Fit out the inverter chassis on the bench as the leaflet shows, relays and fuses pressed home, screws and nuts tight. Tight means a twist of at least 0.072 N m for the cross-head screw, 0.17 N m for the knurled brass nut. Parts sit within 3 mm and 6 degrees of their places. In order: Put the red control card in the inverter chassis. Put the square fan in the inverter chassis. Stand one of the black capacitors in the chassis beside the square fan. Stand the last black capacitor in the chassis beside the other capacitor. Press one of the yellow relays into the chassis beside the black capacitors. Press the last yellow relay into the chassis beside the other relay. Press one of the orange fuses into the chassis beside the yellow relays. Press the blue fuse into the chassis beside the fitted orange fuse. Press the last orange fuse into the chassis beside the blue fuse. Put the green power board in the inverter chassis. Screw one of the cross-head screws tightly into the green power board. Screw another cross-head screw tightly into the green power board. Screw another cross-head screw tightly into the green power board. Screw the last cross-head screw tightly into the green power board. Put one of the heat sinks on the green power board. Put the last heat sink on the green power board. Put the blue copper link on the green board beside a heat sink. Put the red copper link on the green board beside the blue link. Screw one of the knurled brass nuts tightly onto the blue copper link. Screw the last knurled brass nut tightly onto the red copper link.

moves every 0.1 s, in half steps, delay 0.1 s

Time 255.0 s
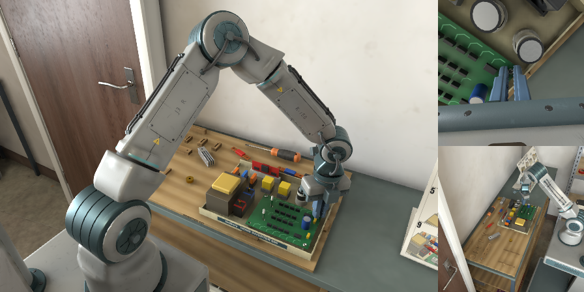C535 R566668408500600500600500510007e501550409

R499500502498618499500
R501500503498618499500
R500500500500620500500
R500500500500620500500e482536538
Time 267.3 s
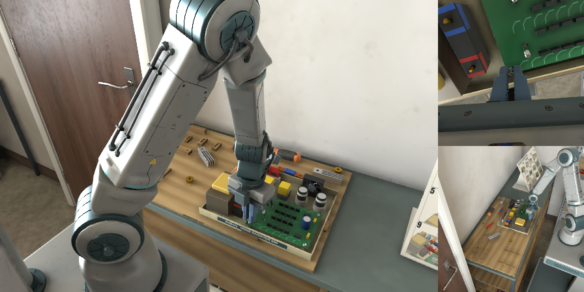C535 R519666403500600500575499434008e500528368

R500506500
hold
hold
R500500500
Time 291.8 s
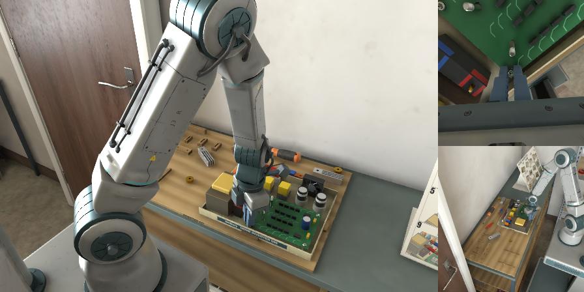C535 R519668403500600500526500403007e500529372

R500500500500620500500
R500500500500620500500
R500500500500618500500
R498500499499618502500
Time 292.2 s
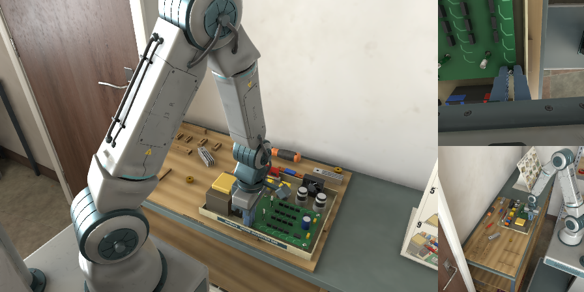C535 R519668402500600500441500419007e495528378

R498500499499618502500e475500534
R498500499500618500500
R500502500498620499500
R500502500499620502500
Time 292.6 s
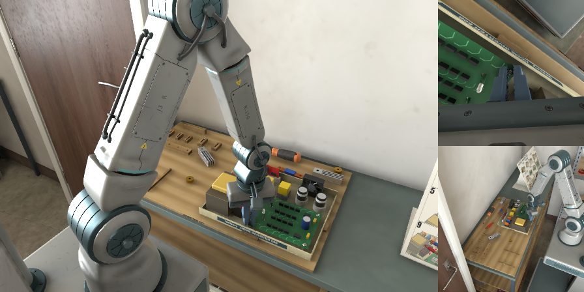C535 R518668403500600501400500495007e490528385

R500502500499618502500
R500500500500618500500
R500502500500618500500
R500502500500618500500
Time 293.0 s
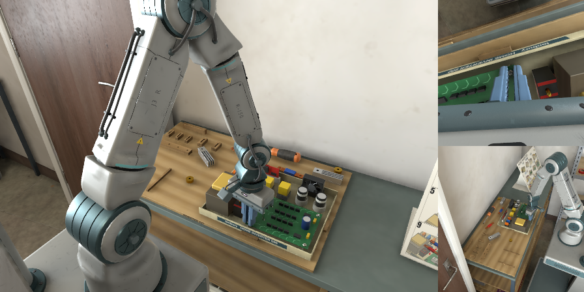C535 R518668403500600500434499575007e486529391

R498502499500618500500
R498502499500618500500
R500502500499620502500
R500502500499620502500
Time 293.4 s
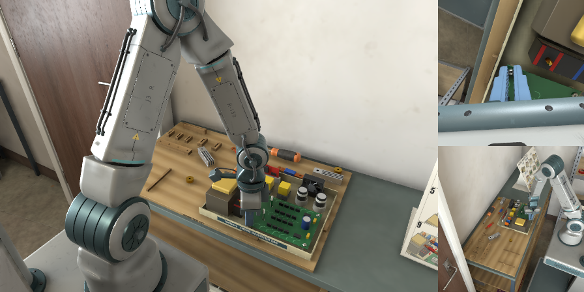C535 R518668404500600501528499596007e480531399

R500502500500618500500e469518544
R500502500498618499500
R500502500498618499500
R500502500500618500500
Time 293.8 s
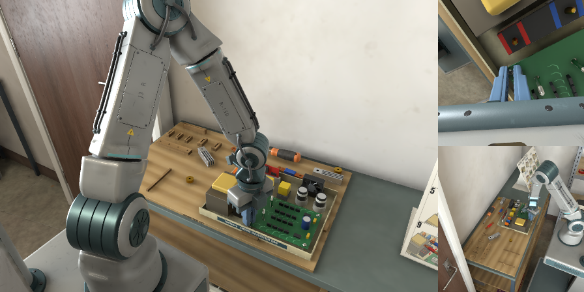C535 R519668404500600500587500549007e474533406

R500500500500620500500
R500500500500620500500
R500500500500620500500
R500500500500620500500
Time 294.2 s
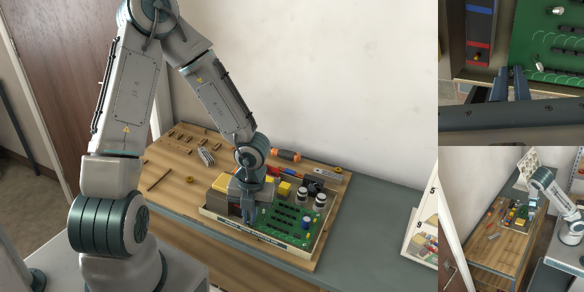C535 R519668404500600500593500463007e468538414

R500500500499620502500
R500500500498592499500
R500500500498546499500
hold
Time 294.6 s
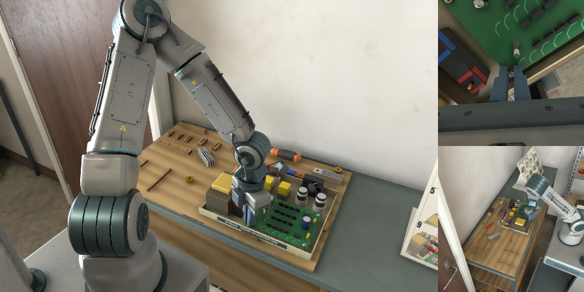C535 R519668403501600499543499410007e463543421

hold
R497500501500500500515
R497500501500500500509
hold
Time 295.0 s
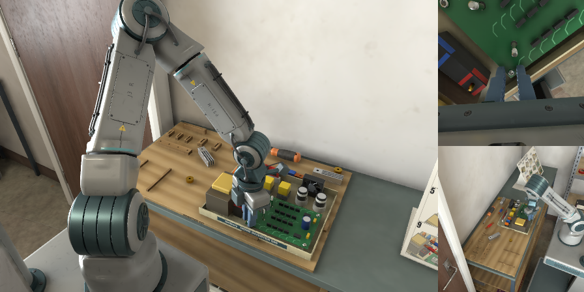C535 R519668403500600499541499409022e462544421

hold
hold
hold
R502478501500492500500e488490493
R503454502500482500522e475476480
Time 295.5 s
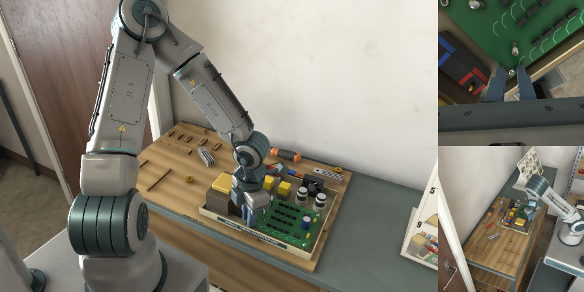C535 R519667403500600499543499410016e461543421

R513434510502462501500e474464466
R525428520500444500500e483462459
R546438535500428500500e504474470
R564456548500418500500
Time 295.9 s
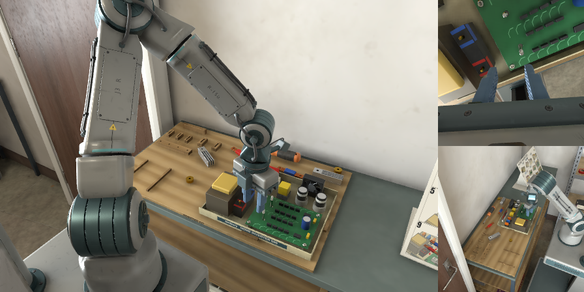C535 R523654407500600500569500428038e457537415

R580474561499420502500
R586486566500426500500
R588496567500430500500
R588502567500434500500
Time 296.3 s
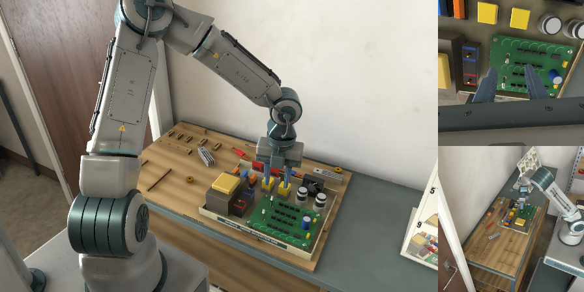C535 R542649422500600499599500484038e470540416

R588502567501434498500
R585502568503434499500
R583506567503432499500
R584514565500428500500
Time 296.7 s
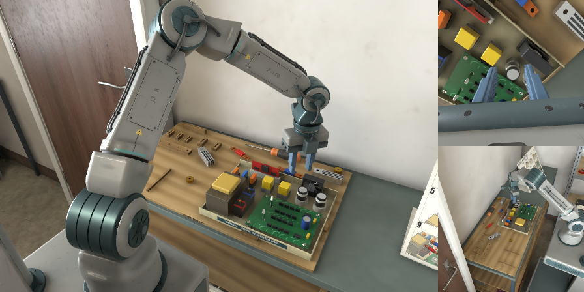C535 R558649435500600500596500528038e481546418

R581526563500428500500
R574538559503430499500e571570510
R561550549503438499500
R548554541503448499500
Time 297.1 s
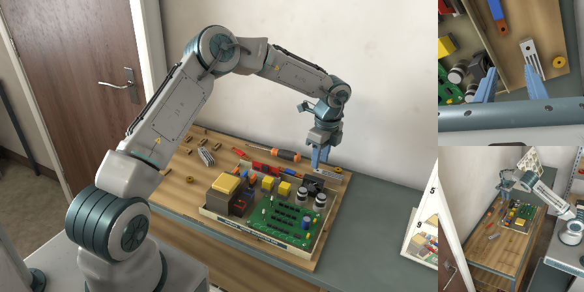C535 R576657449500600499565500576038e500564421

R531544526503462499500
R516530512501476498500
R504514505
hold
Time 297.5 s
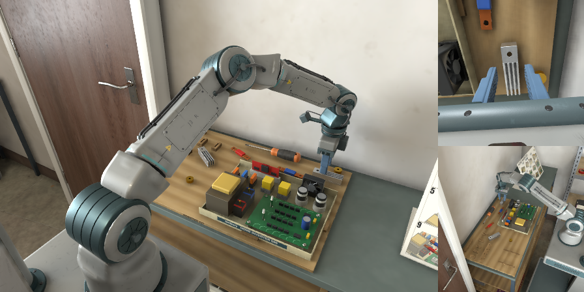C535 R581664452500600500548500588038e506570421

hold
hold
R500516500
R501530498502500501500
R499534497
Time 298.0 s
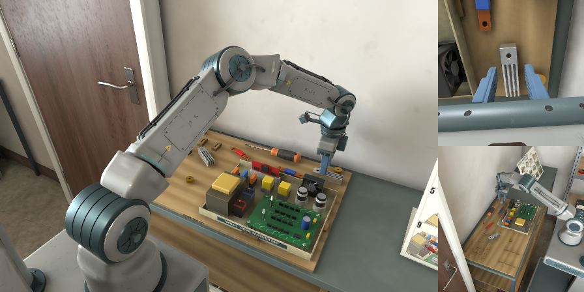C535 R581665452501600500549499587038e506571421

R499526497
R498514499
hold
R500500500
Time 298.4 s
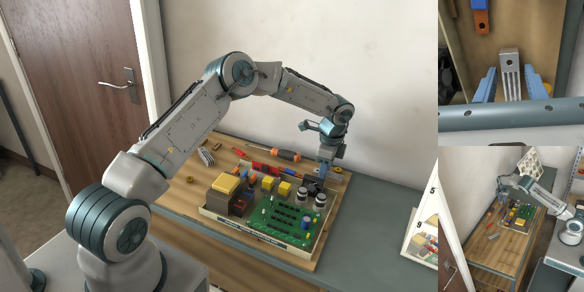C535 R581671452500600501548499587038e507573422

hold
R500500500500500500462
hold
hold
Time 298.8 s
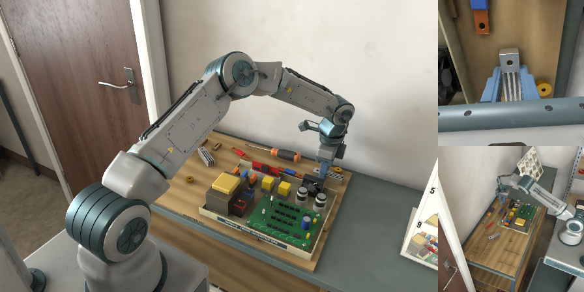C535 R580671452500600501549499587023e507573422

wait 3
R500490500
R500482500
R501476498
R501478498
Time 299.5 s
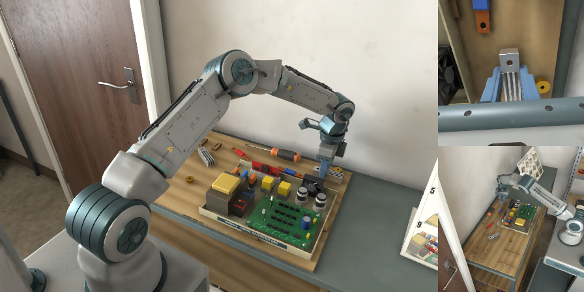C535 R580668452500600501548499587023e507572421

R500486500
hold
hold
hold
R494482491
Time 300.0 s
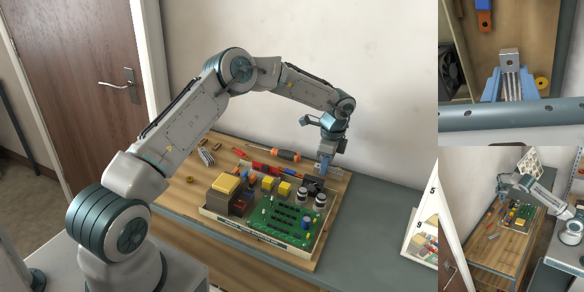C535 R581666452500600501548499587023e506571421

R483464482
R467444470
R451438461
R438444448499502502500
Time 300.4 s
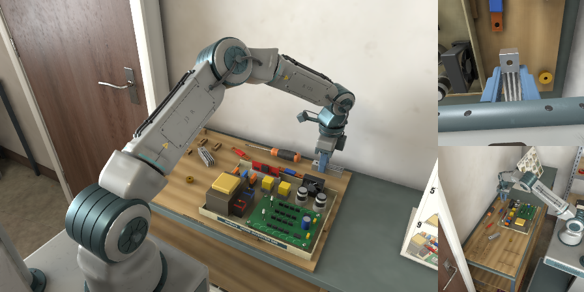C535 R577659448500600501548499587023e502563419

R426456436
R423468430e440426468
R422480429e443434467
R423494430499502502500e452444464
